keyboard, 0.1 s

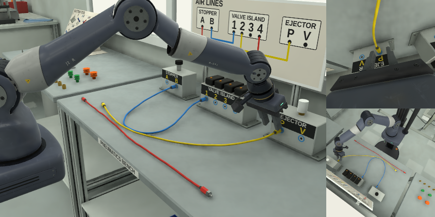R 327 424 886, 40 87 29, -59 0 81, 34. Base. Camera 505, 0 39 92, 100 1 0

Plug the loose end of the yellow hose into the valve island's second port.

> a21 r6 w8 q2
